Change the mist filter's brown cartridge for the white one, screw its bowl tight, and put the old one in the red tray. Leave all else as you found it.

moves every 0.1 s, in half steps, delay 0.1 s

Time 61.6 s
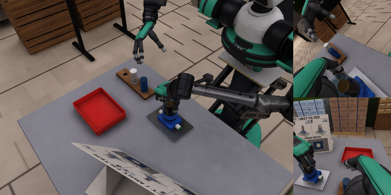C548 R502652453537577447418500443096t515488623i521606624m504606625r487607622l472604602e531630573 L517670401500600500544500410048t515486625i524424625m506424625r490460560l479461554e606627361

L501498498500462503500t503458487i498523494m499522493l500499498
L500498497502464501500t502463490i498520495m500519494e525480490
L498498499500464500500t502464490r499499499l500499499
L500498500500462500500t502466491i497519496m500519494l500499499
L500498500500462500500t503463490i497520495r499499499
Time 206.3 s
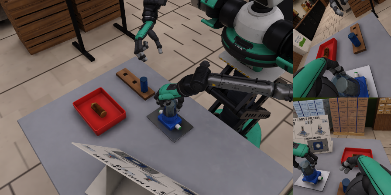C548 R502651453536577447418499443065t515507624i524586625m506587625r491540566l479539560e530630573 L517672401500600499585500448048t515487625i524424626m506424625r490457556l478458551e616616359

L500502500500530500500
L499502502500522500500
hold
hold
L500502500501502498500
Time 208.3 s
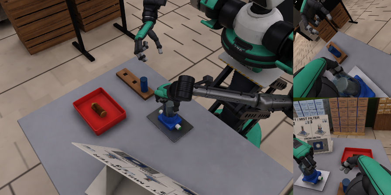C548 R501652453536577447418500443065t515507624i524586625m506587625r491540566l479539560e530631573 L517672401499600500543500410047t520487625i522424626m505425625r490457556l478458551e606625361

Lt491453484m501520493
hold
hold
L502502501501508498500t489453483
L502504501501512498500e492498506
L502502501500516500500
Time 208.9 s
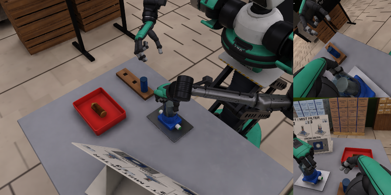C548 R502652453536577447418500443065t515507624i524586625m506587625r491540566l479539560e530631573 L517672401499600500540500409047t521487625i522424626m505425625r490457556l478458551e605626362

L502502501500520500500
L503502503500522500500t488453483i500525493
L505502504498522499500t492455483
L505502504498518499500
L507502504498516499500
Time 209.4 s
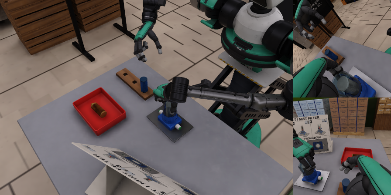C548 R501652453537577447418500443065t515507624i524586625m506587625r491540566l479539560e530631573 L516673401499600500529500404046t515486624i522423626m505427625r490457556l478458551e603626363

hold
hold
Lt497465491i500519496m501514496
Lt496488498i500507499m501505499
Lt500501500i500499500m500499500
Lt499501500i500499500
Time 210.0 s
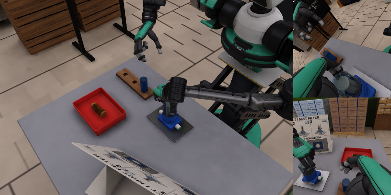C548 R501652453537576447418500443065t515507624i524586625m506587625r491540566l479539560e530631573 L516673401499600500525500403048t517487624i522422625m504427625r490457556l478458551e602626364

Lt500501500i500498500m500498500
Lt500501500i500497500m500498500
Lt501504500i500494500m500495500r500501501l500501501
Lt500508500i501490500m501488500r500502504
L500498500t500511500i501486500m502483499r500501504l501502505
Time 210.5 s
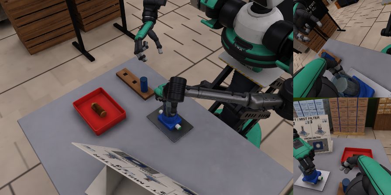C548 R502652453537577447418500443065t515507624i524586625m506587625r491540566l479539560e530631573 L517673401500600500523500403058t516492624i523417626m504421626r490458557l478458551e601626364

Lt499512500i501483500m502482500r500501507l501501503
Lt500513500i500487500m501484500l501502506
Lt500512498i500492499m500487500r500501505l500501504
Li500495499m500492500r500500502l500501504
Lr500500502
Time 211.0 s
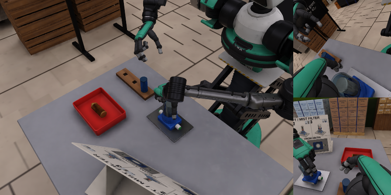C548 R501652453536577447418500443065t515507624i524586625m506587625r491540566l479539560e530631573 L517673401500600500523500403096t515510623i523398625m506396625r490460565l479461558e601626364

Lt500501500
hold
hold
hold
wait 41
R503498503502500501500t500495500i500505500m500505500 L502480501
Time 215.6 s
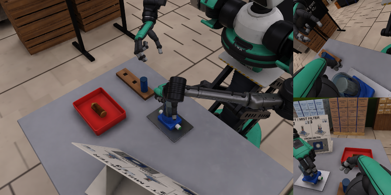C548 R502652453536577447418500443065t515507624i524586625m506587625r491540566l479539560e530631573 L517673401500600500523500403096t515512623i524394624m506394626r490460566l479461559e601626364

R505494504t500490500i500511500m500510500 L503462503
R506490505505500504500t500485500i500515500m500515500 L502452501
R506488505507500504500t500485499m500515500 L502452501e499476504
R505490507507500504500 L502452501
R505490507507500504500i500504499 L504456498
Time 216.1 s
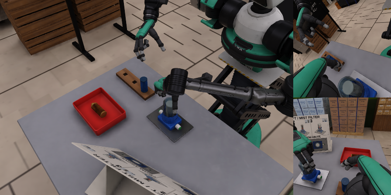C548 R502650454535579449418500443094t515492624i524601625m506601625r491540566l479539560e530631573 L517664402499600500523500403096t515512623i524394624m506394626r490460566l479461559e601622365

R503488508506500505500 L511456491500494500500
R505488510506498505500i500503499 L519456485500484500500
R506488508507498504500 L528458477500476500500
R506488508507500504500 L535464472501470498500e559478475
R505490507507500504500 L543470469501466498500
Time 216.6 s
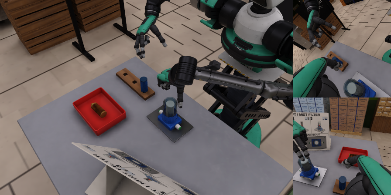C548 R503647457532583454418500442096t515488623i524606624m506606625r491540566l479539560e530630573 L521652399500600499532499405096t515512623i524394624m506394626r490460566l479461559e607618362

R505490507506500505500 L552478468500464500500
R505490507506500505500 L554488465500464500500
R505488507507500504500 L556490464500466500500
R505488507507500504500 L554492462500466500500
R505490507506500505500 L553490461500466500500e579500489
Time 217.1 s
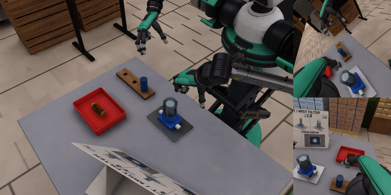C548 R504645459528587460418500443096t515488623i524606624m506606625r491540566l479539560e529629572 L534647390500600500561500421096t515512623i524394624m506394626r490460566l479461559e627615356

R505492507506500505500 L551490463501466498500
R505490510507500504500 L549490466500464500500
R505490510507500504500 L549494466500464500500
R505488507507500504500 L550492464500466500500
R505488507506500505500 L553490464501466498500
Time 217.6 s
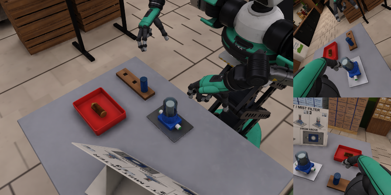C548 R505642461524590465418500443096t515488623i524606624m506606625r491540566l479539560e529629572 L548645380499600500583501445096t515512623i524394624m506394626r490460566l479461559e648617354

R503488508506500505500 L556488464500466497500
R503488508507500504500 L553490467498466499500
R505490507506500502500 L548490470500466500500
R503492505505500504500 L542492473500472500500
R502494504 L535494478498480499500
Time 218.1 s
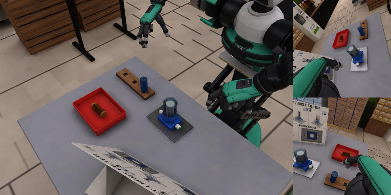C548 R506640463521593470418500443096t515488623i524606624m506606625r491540566l479539560e527628570 L562643371499600500596501474096t515512623i524394624m506394626r490460566l479461559e664622357

L519496487498490499500
R502498501503500500500 L505498497
L500500500
hold
R500500500
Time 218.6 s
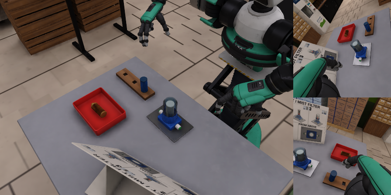C548 R506639464519594472418500443096t515488623i524606624m506606625r491540566l479539560e527628570 L567642369500600499599500483096t515512623i524394624m506394626r490460566l479461559e669624359

hold
hold
hold
hold
hold
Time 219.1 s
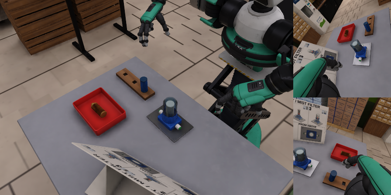C548 R506639464519594472418500443096t515488623i524606624m506606625r491540566l479539560e527628570 L567642369500600499599500483096t515512623i524394624m506394626r490460566l479461559e669624359

hold
hold
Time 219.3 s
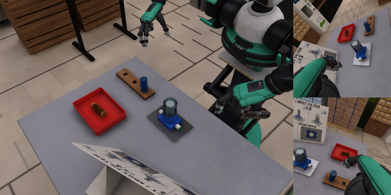C548 R506639464519594472418500443096t515488623i524606624m506606625r491540566l479539560e527628570 L567642369500600499598500483096t515512623i524394624m506394626r490460566l479461559e669624359

hold
hold
hold
hold
hold
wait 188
done
